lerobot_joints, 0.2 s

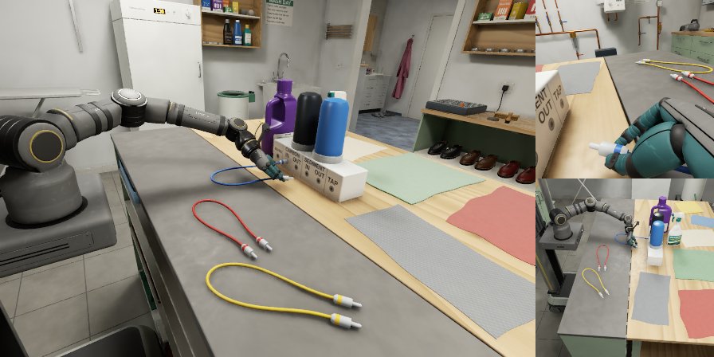R joints 139 -81 112 66 9 54 150, 640 -103 894, 64 -42 -65, -55 -84 0, 2, tips 13 29 105, 13 51 106, 6 37 54. Torso joints 529. Base. Camera 164 -713 1248, 52 74 -42, 83 -55 5
{"j1.pos": 139.4, "j2.pos": -80.8, "j3.pos": 112.0, "j4.pos": 65.8, "j5.pos": 9.5, "j6.pos": 53.8, "j7.pos": 149.9, "grip.pos": 2, "thumb_x.pos": 13.4, "thumb_y.pos": 29.4, "thumb_z.pos": 104.6, "index_x.pos": 13.3, "index_y.pos": 50.9, "index_z.pos": 105.7, "middle_x.pos": 5.7, "middle_y.pos": 36.7, "middle_z.pos": 54.2, "t1.pos": 529.0, "forward.pos": 0.0, "left.pos": 0.0, "turn_left.pos": 0.0}

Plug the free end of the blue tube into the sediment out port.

{"j1.pos": 137.9, "j2.pos": -78.3, "j3.pos": 111.6, "j4.pos": 70.6, "j5.pos": 9.0, "j6.pos": 48.9, "j7.pos": 146.8, "grip.pos": 0, "thumb_x.pos": 14.4, "thumb_y.pos": 41.0, "thumb_z.pos": 101.1, "index_x.pos": 15.4, "index_y.pos": 38.4, "index_z.pos": 101.6, "middle_x.pos": 5.6, "middle_y.pos": 37.7, "middle_z.pos": 52.4, "t1.pos": 529.1, "forward.pos": 0.0, "left.pos": 0.1, "turn_left.pos": 0.0}
